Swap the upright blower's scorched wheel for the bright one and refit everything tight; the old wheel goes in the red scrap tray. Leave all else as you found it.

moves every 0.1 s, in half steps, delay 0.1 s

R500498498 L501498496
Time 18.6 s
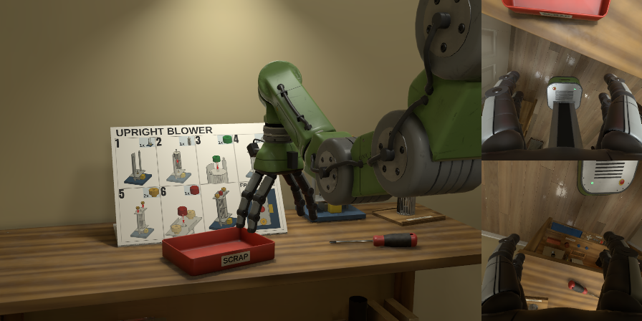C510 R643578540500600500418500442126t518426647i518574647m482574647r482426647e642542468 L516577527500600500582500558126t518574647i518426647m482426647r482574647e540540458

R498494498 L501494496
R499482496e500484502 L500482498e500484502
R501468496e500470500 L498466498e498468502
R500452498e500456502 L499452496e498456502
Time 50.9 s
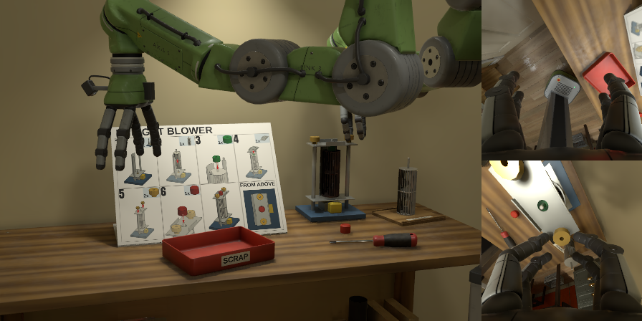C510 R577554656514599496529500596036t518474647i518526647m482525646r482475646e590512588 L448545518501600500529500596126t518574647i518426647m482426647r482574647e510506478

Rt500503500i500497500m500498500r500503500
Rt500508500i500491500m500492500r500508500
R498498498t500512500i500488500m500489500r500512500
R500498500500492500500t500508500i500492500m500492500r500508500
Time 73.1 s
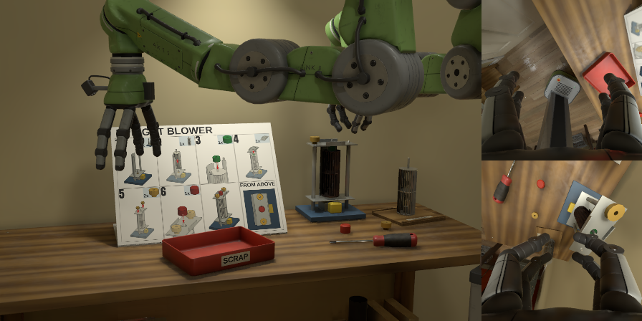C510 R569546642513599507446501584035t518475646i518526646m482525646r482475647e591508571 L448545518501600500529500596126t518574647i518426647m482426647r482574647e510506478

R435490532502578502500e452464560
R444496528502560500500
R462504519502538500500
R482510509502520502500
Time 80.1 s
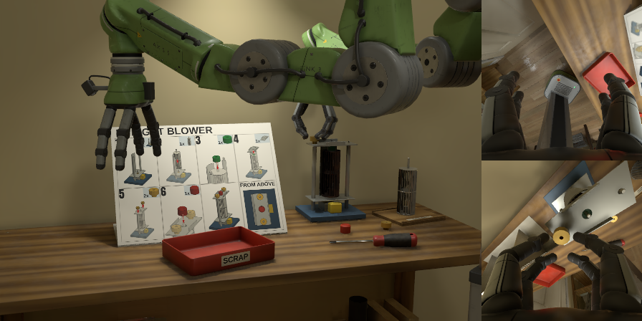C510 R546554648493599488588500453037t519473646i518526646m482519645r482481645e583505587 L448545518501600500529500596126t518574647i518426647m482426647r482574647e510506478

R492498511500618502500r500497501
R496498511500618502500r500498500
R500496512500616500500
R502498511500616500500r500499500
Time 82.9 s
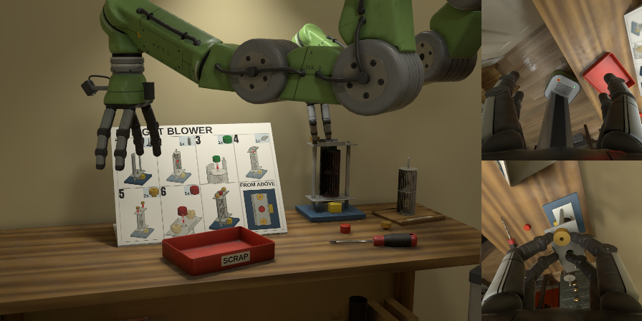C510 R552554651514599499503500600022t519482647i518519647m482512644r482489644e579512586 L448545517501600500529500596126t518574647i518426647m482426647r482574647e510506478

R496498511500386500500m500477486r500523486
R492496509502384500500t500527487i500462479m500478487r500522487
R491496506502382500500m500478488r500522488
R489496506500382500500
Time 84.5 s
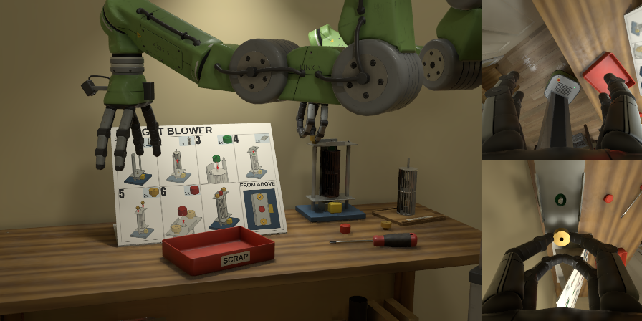C510 R544554651487599495535500406019t519483646i518518646m482505641r482495641e585505583 L448545518501600500529500596126t518574647i518426647m482426647r482574647e510506478

R513496486500382500500
R514496489500382500500e487474514
R516496491502382500500e486492511
R517496495502384500500e486494508
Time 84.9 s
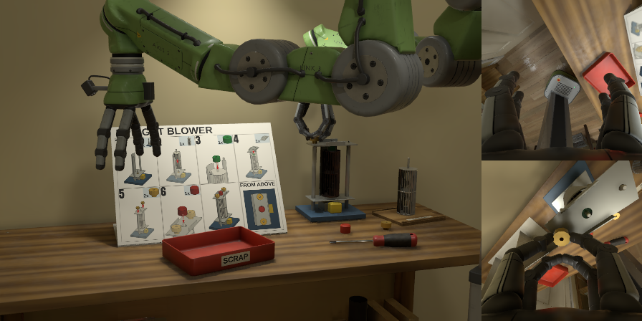C510 R546554648495599486595500469019t519483646i518518646m482505641r482495641e583497586 L448546518501600500529500596126t518574647i518426647m482426647r482574647e510506478

R517496497500382498500e485492505
R516496501500390498500e487492504
R510496500500432500500
R504496499500476500500
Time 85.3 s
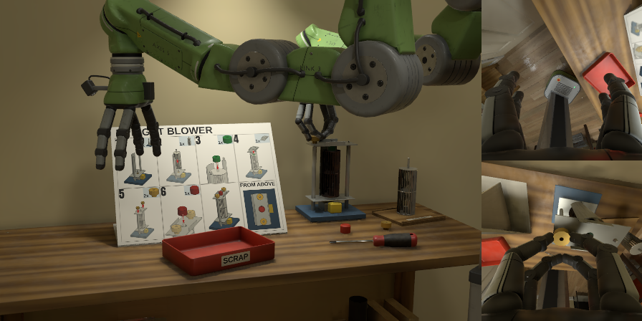C510 R550554648507599487588500548019t519483646i518518646m482505641r482495641e581496587 L448545518501600500529500596126t518574647i518426647m482426647r482574647e510506478

hold
hold
Rt499520491i501470485m500483490r500517490
Rt500507497i500489496m500494497r500506497
Rt500499500i500501500m500501500r500499500
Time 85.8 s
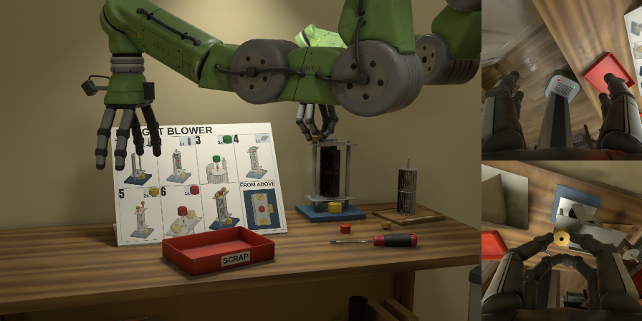C510 R550554648508599487586500552020t519482646i518518646m482506641r482495641e580496587 L448545518501600500529500596126t518574647i518426647m482426647r482574647e510506478

R501496496502508500500t500499500i500501500m500501500r500499500
R495498495502548500500t500499500i500501500m500501500r500499500
R489498494500594500500t500499500i500502500m500502500r500498500
R487496495500614502500t500495500i500505500m500508501r500492501
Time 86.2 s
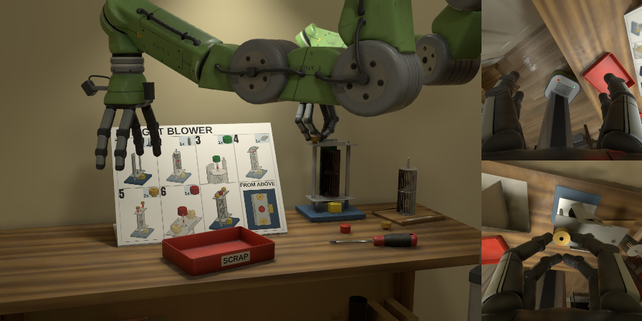C510 R549554648504599487596500528025t519480646i518521647m482508642r482493642e581498587 L448545518501600500529500596126t518574647i518426647m482426647r482574647e510506478

R486494497500616502500t500494500i500506500m500513503r500486503
R487494502500618500500t500496500i500503500m500513503r500486503
R489494504500618500500t500499500m500510503r500490503
R491496506500618500500r500494502
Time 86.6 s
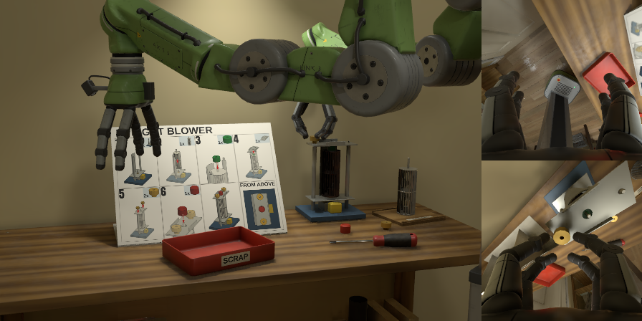C510 R545553649492599489582500443036t519474646i518526647m482521645r482480645e583507587 L448545518501600500529500596126t518574647i518426647m482426647r482574647e510506478

R492498509500618500500m500503501
R496498511500618500500r500498501
R500498512500616500500m500501500
R502498513502616500500r500499500
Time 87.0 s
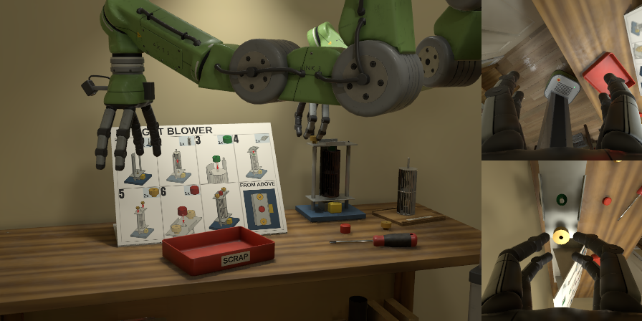C510 R544553651486599498518500402035t519474646i518526647m482524646r482476647e584514585 L448545518501600500529500596126t518574647i518426647m482426647r482574647e510506478

R506498513502618500500
R508498510500618502500
R513498509500618502500
R515498507500618500500
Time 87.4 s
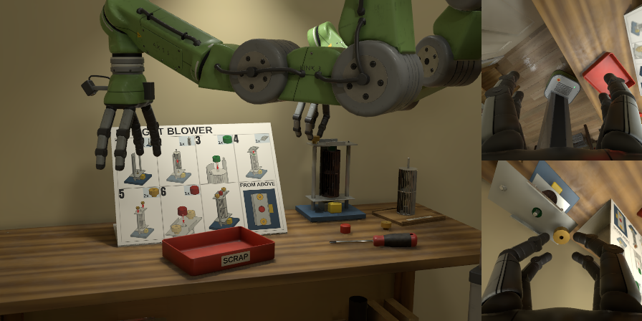C510 R546553655490599511427500432035t519474646i518526647m482525646r482475647e583520583 L448545518501600500529500596126t518574647i518426647m482426647r482574647e510506478

R516498503500616500500
R514496501500616500500
R515498497500618500500
R516498493500618500500
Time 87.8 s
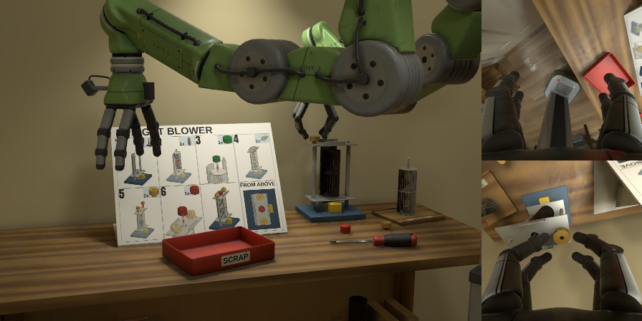C510 R549553656500599514400500503035t519474646i518526647m482525646r482475647e581520583 L448545518501600500529500596126t518574647i518426647m482426647r482574647e510506478

R514500489500618500500
R512500488500616500500
R511502486500616500500e492472511
R507502483500616500500e497462507
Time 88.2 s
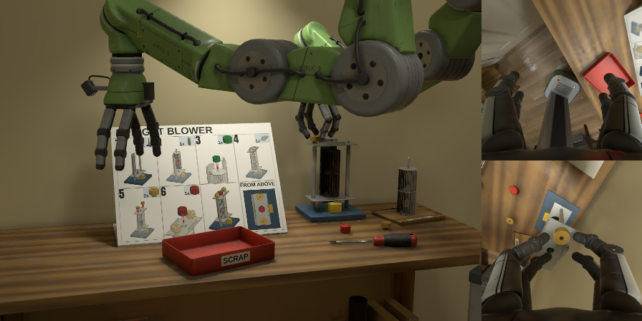C510 R552553654512599509440500580035t519474646i518526647m482525646r482475647e579519585 L448545518501600500529500596126t518574647i518426647m482426647r482574647e510506478

R505502483500608500500e498462508
R502500488500568500500e499476506
R501498494500524500500
hold
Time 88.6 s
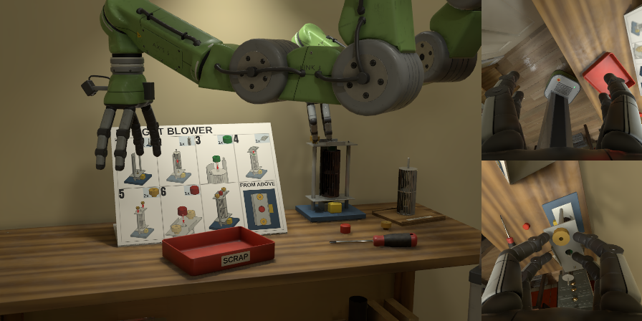C510 R552554651515599498509500600035t519474646i518526647m482525646r482475647e578512586 L448545518501600500529500596126t518574647i518426647m482426647r482574647e510506478

hold
Rt499505500i500494500m500495500r500506500
Rt499510500i500489500m500490500r500511500
Rt500511500i500488500m500489500r500512500
R502496498502492500500t500501500i500496499m500497500r500503499
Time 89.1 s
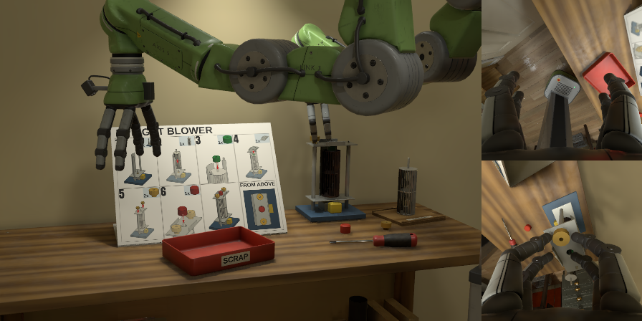C510 R552554651515599498510500599026t518479646i518521647m482521646r482479647e578511587 L448545518501600500529500596126t518574647i518426647m482426647r482574647e510506478

R502498502500450500500t500510495i500483492m500487494r500514493
R498500508500406500500t500521489i500470483m500475486r500525485
R496498509500388500500t500525487i500464479m500471482r500529482
R494496509500384500500t500524488m500480488r500520488
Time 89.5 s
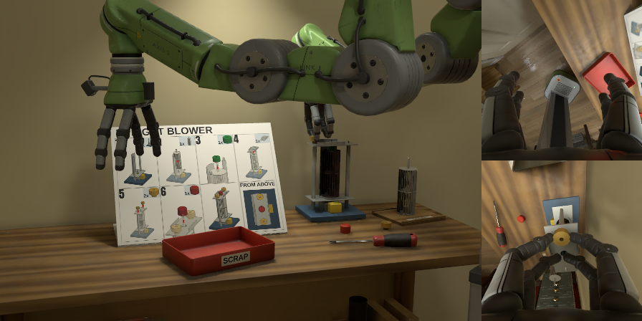C510 R552554653514599504474500596020t518482646i518518646m482506641r482495641e579513585 L448545518501600500529500596126t518574647i518426647m482426647r482574647e510506478

R490496508500382500500t500526487i500463479m500478487r500522488
R489494504500382500500t500526488m500478488
R487496502500382500500
R486496499500382500500
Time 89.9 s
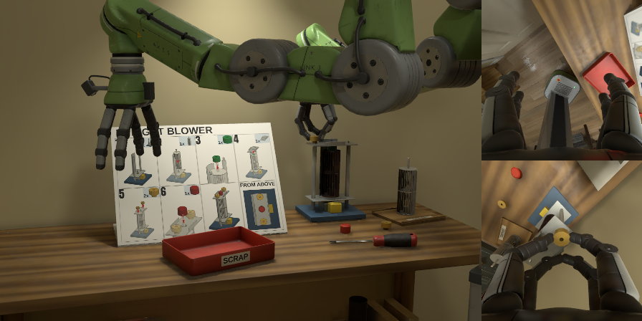C510 R550554656505599514405501530019t518482645i518518646m482506641r482496641e582515581 L448545518501600500529500596126t518574647i518426647m482426647r482574647e510506478

R487496495500384500500
R487496491500384500500e511486498
R488496488500382500500e510480502
R490496486500382500500
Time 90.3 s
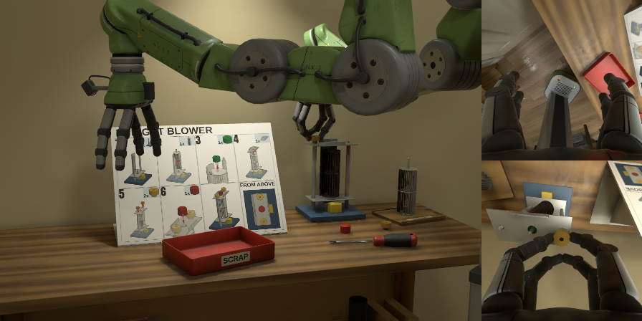C510 R547554656494599513411501454019t518482646i518518646m482506642r482496641e583514581 L448545518501600500529500596126t518574647i518426647m482426647r482574647e510506478

R493496482500382500500
R496496481500382500500
R499494482500382500500
R503494482500384500500
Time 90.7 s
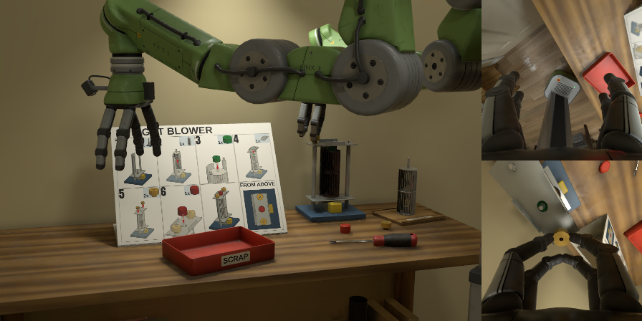C510 R544554653486599504481501402019t518482646i518518646m482506642r482496641e585509582 L448545518501600500529500596126t518574647i518426647m482426647r482574647e510506478

R505496483500384500500
R509496483500382500500
R513496484500382498500
R514496489500382498500e487470514
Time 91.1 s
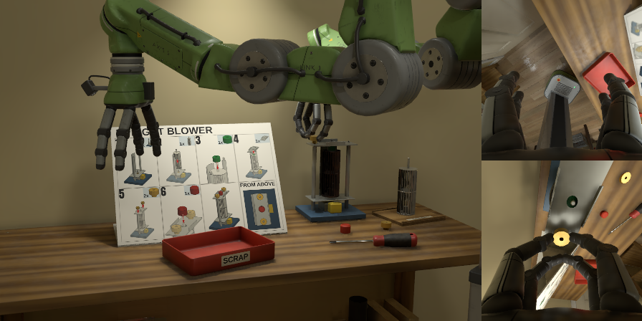C510 R544554649489599491564501423019t519482646i518518646m482506642r482496641e584501585 L448545518501600500529500596126t518574647i518426647m482426647r482574647e510506478

R516496491500382500500e485480513
R518496493500382500500e486490510
R517496497500382500500e486494508
R516496501500390500500e487494504
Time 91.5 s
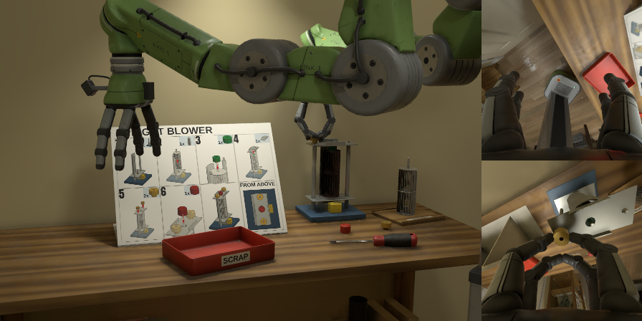C510 R548554647500599486600500502019t519482646i518518646m482506642r482496641e582497587 L448545518501600500529500596126t518574647i518426647m482426647r482574647e510506478

R510496500500432500500e491494502
R504496499500476498500e496496501
hold
R501496496502500500500
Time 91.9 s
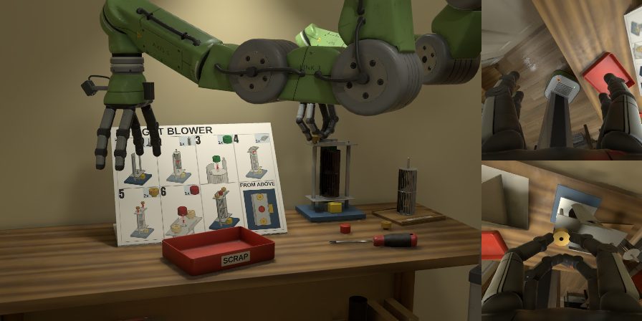C510 R550554648507599487586500552019t519482646i518518646m482506642r482496641e580496587 L448545518501600500529500596126t518574647i518426647m482426647r482574647e510506478

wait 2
Rt500520491i501471486m500482490r500517491
Rt500507497i500489496m500494497r500506497
Rt500499500i500501500m500501500r500499500
R501496496500508500500t500499500i500501500m500501500
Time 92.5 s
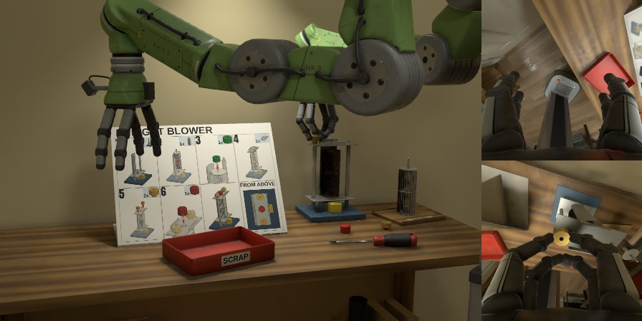C510 R550554648507599488586500552020t519482646i518518646m482506642r482496641e580496586 L448545518501600500529500596126t518574647i518426647m482426647r482574647e510506478

R495496495500550500500t500498500i500501500m500501500r500499500
R491498494500594500500t500498500i500501500m500501500r500498500
R487496495500614500500t500495500i500505500m500508501r500492501
R486496497500618500500t500494500i500506500m500512503r500486503
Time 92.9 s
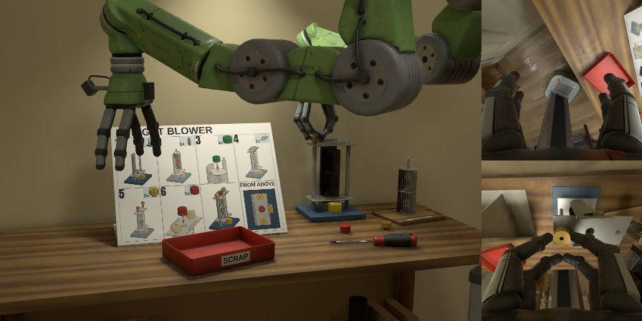C510 R548554647501599486600500506027t519479646i518521647m482509642r482493642e581501587 L448545518501600500529500596126t518574647i518426647m482426647r482574647e510506478

R487494502502618502500t500497500i500504500m500513503r500486504
R489494504502616502500i500501500m500510502r500489503
R491494506500616500500m500506502r500493502
R492496509500618500500
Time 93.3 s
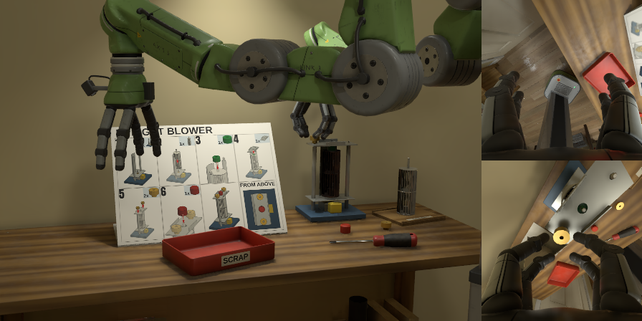C510 R545553649490599490575501434035t519474646i518526647m482522645r482479646e583508586 L448545518501600500529500596126t518574647i518426647m482426647r482574647e510506478

R493498513500618500500m500502501
R497500514500616502500
R504498513500618502500
R506498511500618500500
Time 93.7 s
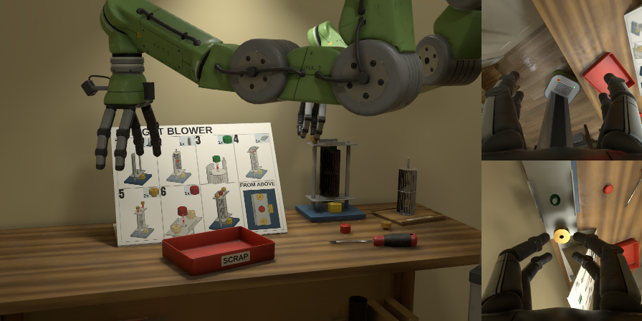C510 R544553653486599501497501400035t519475646i518526647m482525647r482475646e584516585 L448545518501600500529500596126t518574647i518426647m482426647r482574647e510506478

R508498510500618500500
R513498509500618500500
R515498505500618500500
R514498503500616500500
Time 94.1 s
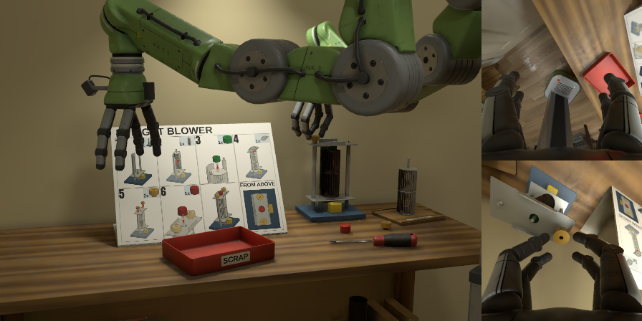C510 R546553656492599512420500441035t519475646i518526647m482525647r482475646e583520584 L448545518501600500529500596126t518574647i518426647m482426647r482574647e510506478

R514498501500616500500
R517498497500618500500
R518498493500618500500
R514498490500616500500
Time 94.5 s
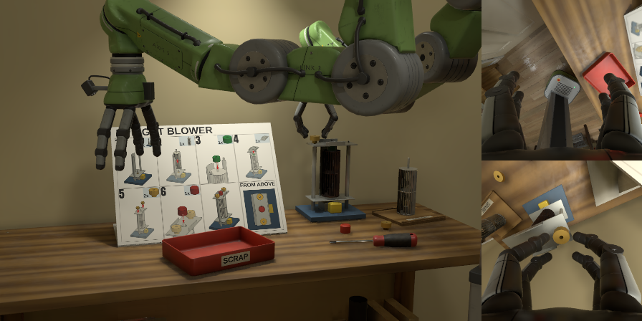C510 R550553656504599514403500525035t519475646i518526647m482525647r482475646e580520584 L448545518501600500529500596126t518574647i518426647m482426647r482574647e510506478

R512500488500618500500
R509502485500618500500e492472509
R507502483500616500500e495462507
R506502481500608500500e499464506
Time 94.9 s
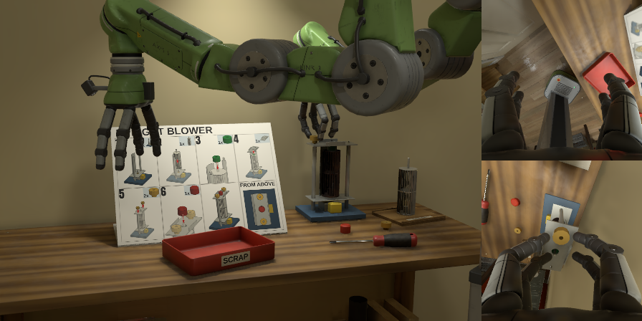C510 R552553653514599504470500595035t519475646i518526647m482525647r482475646e578514586 L448545518501600500529500596126t518574647i518426647m482426647r482574647e510506478

R503500486500568500500e499480506
R501498494e497494506
Re498496502
R502498498502500500500
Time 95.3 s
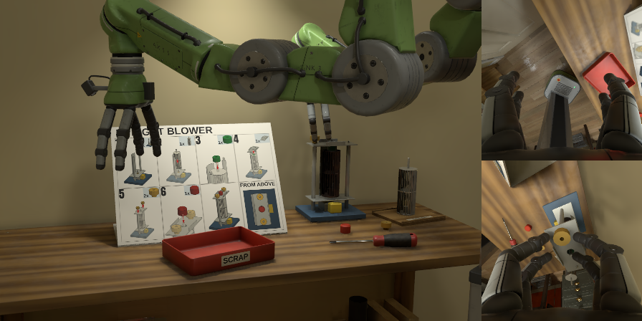C510 R552554651514599498510500599035t519475646i518526647m482525647r482475646e578512587 L448545518501600500529500596126t518574647i518426647m482426647r482574647e510506478

hold
R501498496
Rt500502500i500497500m500497500r500502500
Rt500507500i500491500m500491500r500508500
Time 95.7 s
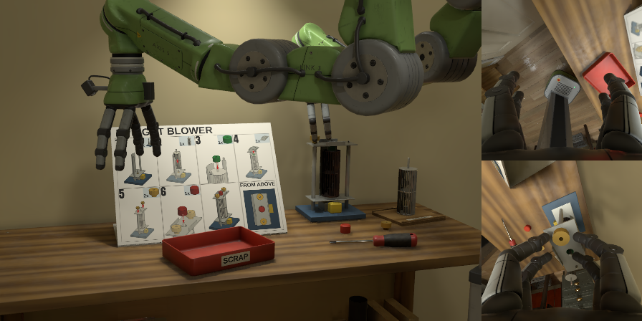C510 R552554651514599499511500599035t519475646i518526647m482525647r482475646e579512586 L448545518501600500529500596126t518574647i518426647m482426647r482574647e510506478

Rt500511500i500488500m500488500r500512500
Rt500511500i500490500m500493500
R502498498500492500500t500505498i500490496m500491496r500508497e498490500
R504498503500450500500t500515492i500475487m500479489r500519489
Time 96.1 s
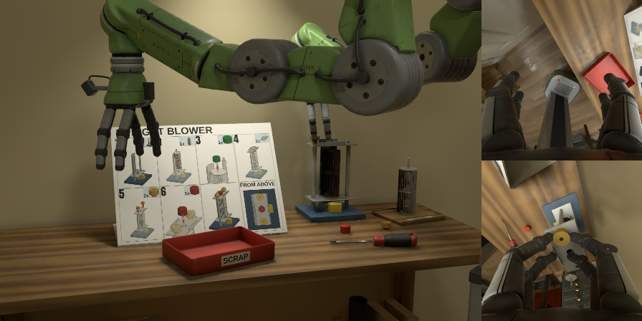C510 R552554651514599499510500599022t519481647i518519648m482515647r482485647e579512586 L448545518501600500529500596126t518574647i518426647m482426647r482574647e510506478

R500498508500406500500t500524487i500463478m500469481r500529482
R496498511500386500500t500524488m500476485
R494496511500382500500t500526487i500462478m500477486r500523486
R492496509500382500500i500462479r500523487
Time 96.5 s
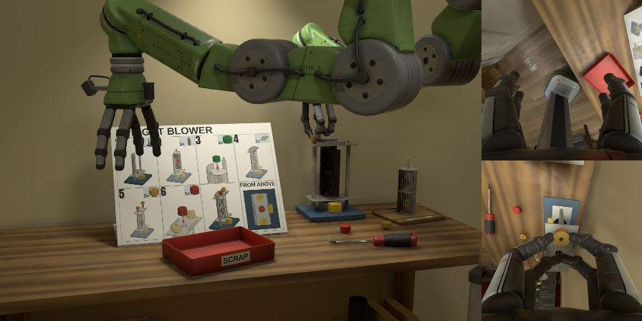C510 R552554654513599506453500588020t519482646i518518646m482505641r482494641e580512584 L448545518501600500529500596126t518574647i518426647m482426647r482574647e510506478

R489496506500382500500t499526487
R487496502500384500500
R486496499502384500500
R487496495502382500500e511490496
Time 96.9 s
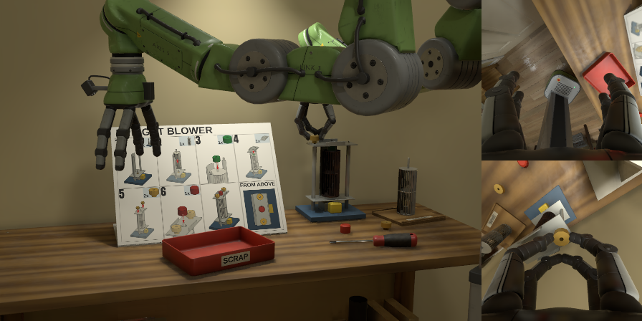C510 R549554656503599514402501519019t518482646i518518646m482505641r482495641e582513581 L448545518501600500529500596126t518574647i518426647m482426647r482574647e510506478

R487496493500382500500e508486502
R488496489500384500500
R490496488500382500500
R493496484500382500500
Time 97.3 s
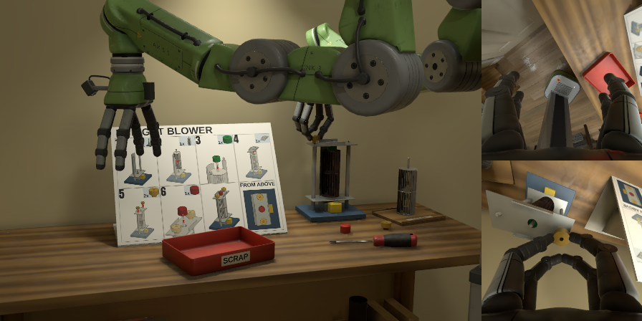C510 R546554655491599511424501436019t518482646i518518646m482505641r482495642e584512581 L448545518501600500529500596126t518574647i518426647m482426647r482574647e510506478

R495496483500384500500
R499496482500382500500
R501496482500382500500
R505496483500382500500
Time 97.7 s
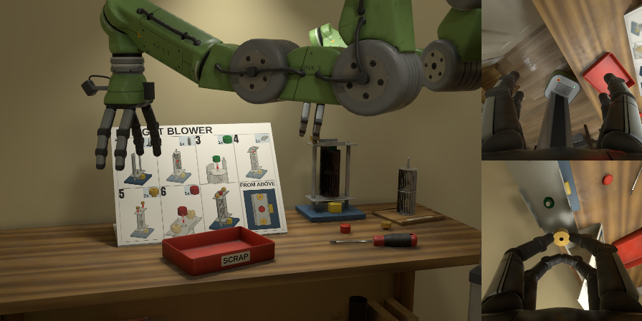C510 R544554652486599500502500400019t518482646i518518646m482505641r482495642e585506583 L448545518501600500529500596126t518574647i518426647m482426647r482574647e510506478

R509496483500382500500
R511496486500382500500
R514496489502382500500e487476514
R516496491502382500500e486492511
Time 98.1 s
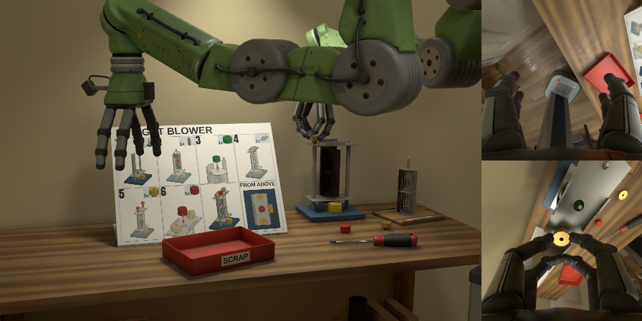C510 R545554649491599488579500439019t518482646i518518646m482505641r482495642e583498586 L448545518501600500529500596126t518574647i518426647m482426647r482574647e510506478

R515496495500382498500e484492509
R517496497500382498500e484490507
R516496501500390500500e489494502
R510496500500432500500
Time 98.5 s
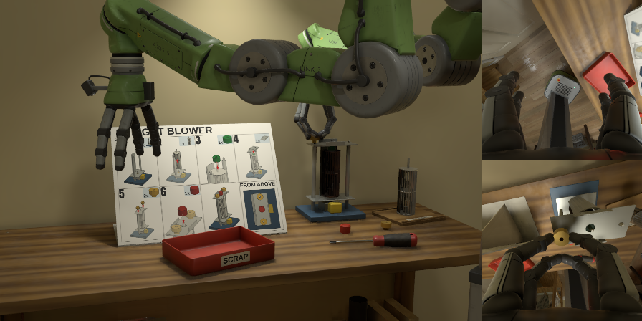C510 R549554648504599486597500524019t518482646i518518646m482505641r482495642e581496587 L448545518501600500529500596126t518574647i518426647m482426647r482574647e510506478

R505496497500476500500
hold
hold
Rt500520491i500470485m500482490r500518490
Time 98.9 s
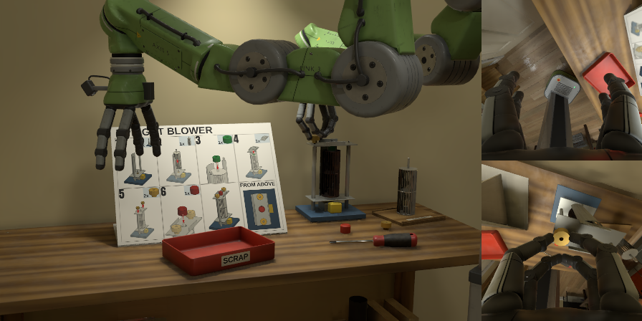C510 R550554648508599487586500552020t518482646i518518646m482505642r482495642e580495587 L448545518501600500529500596126t518574647i518426647m482426647r482574647e510506478

Rt500507497i500489496m500494497r500506497
Rt500499500i500501500m500501500r500499500
R501496496500508500500t500499500i500501500r500499500
R495498495502546500500t500499500i500501500m500501500r500499500
R491498494502586500500t500498500i500501500m500502500r500498500
R489496494500604500500t500495500i500505500m500508501r500492501
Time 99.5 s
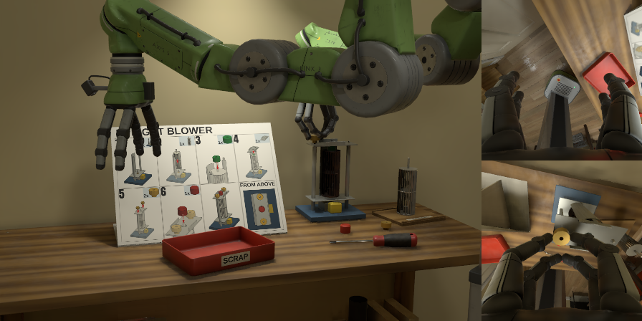C510 R549553648506599487592500538025t518479646i518520647m482507642r482492642e581496587 L448545518501600500529500596126t518574647i518426647m482426647r482574647e510506478

R488496498500608502500t500494500i500506500m500513503r500487503
R487494502500610502500t500497500i500504499m500514503r500487503
R489494504500610500500i500502500m500510503r500490503
R491496504500608500500m500506502r500494502
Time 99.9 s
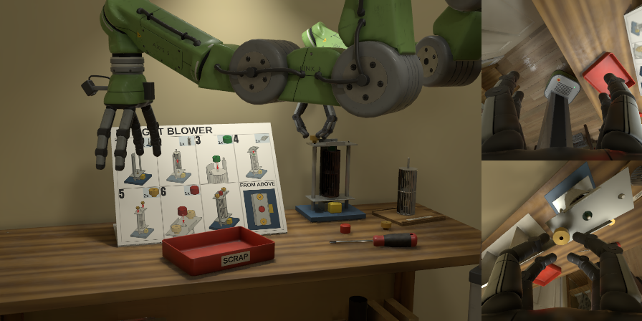C510 R546553648494599487591500459035t518474646i518525647m482518645r482481645e582504587 L448545518501600500529500596126t518574647i518426647m482426647r482574647e510506478

R493498507500608500500m500504501
R494498509500608500500r500498500
R496498509500608500500
R500498510500610500500r500499500
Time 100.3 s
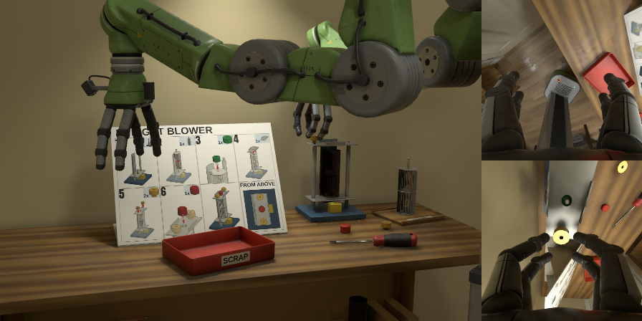C510 R544552651487599496532500405036t518474646i518526647m482525646r482476646e584512586 L448545518501600500529500596126t518574647i518426647m482426647r482574647e510506478

R502498511502610500500
R504498511502608500500
R508500510500608500500
R513498509500610500500
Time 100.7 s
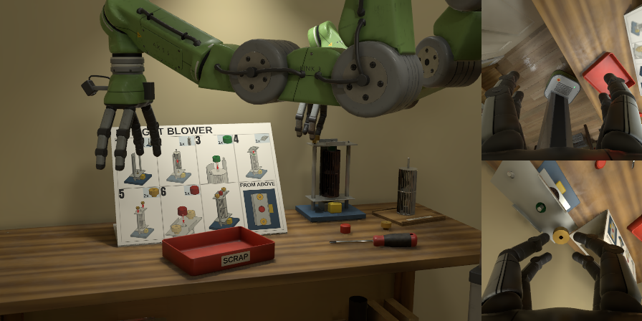C510 R545552654488599508452501412036t518474646i518526647m482525646r482475646e583519584 L448545518501600500529500596126t518574647i518426647m482426647r482574647e510506478

R513498507500610500500
R514498503500608500500
R514498501500608500500
R515498497500608500500
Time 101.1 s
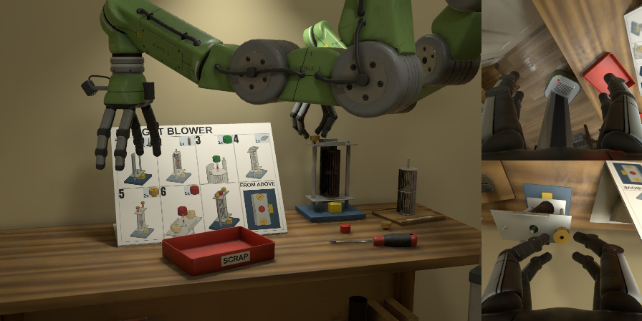C510 R548553656497599514403501476036t518474646i518526647m482525646r482475646e582520584 L448545518501600500529500596126t518574647i518426647m482426647r482574647e510506478

R515498495502608500500
R514500492502608500500
R512500490500608500500
R511502488500608500500
